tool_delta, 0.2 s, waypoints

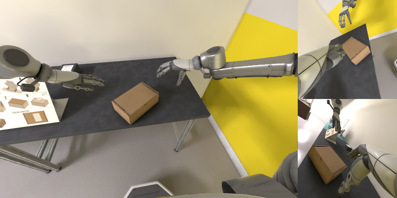R 106 403 501, -37 92 11, -89 -38 24, 104, tips 9 -10 133, 25 113 135, 7 113 136, -11 113 131. L -304 389 364, 0 100 0, -80 0 -60, 39, tips 30 -104 101, 29 -155 105, 5 -165 110, -19 -156 105. Base. Camera 1453, 0 75 67, 100 0 0

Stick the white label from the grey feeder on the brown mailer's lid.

R472504527504490516500t500500500i500501500m500501500r500500500 L500500500500500500499t500500500m501501500r500499500 B500500500
